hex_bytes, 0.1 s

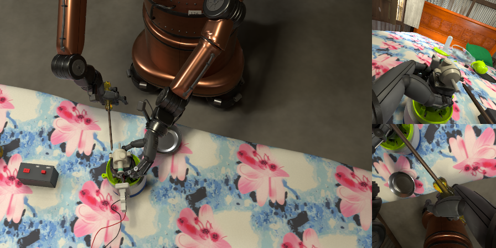R -169 1122 653, 91 40 13, -40 92 -6, 0, tips 26 44 97, 17 33 55, 5 33 55, -8 28 50. L -163 1135 454, -87 34 -35, -37 1 93, 56, tips 12 -4 105, 17 -72 105, 3 -72 106, -10 -76 102. Camera 1273, 1 89 45, 100 -1 0

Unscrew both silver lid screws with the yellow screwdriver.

8107ED803848818805FFF8008008008008008008008008008008008008008008008008008007E4800800800800800800800800800800800800
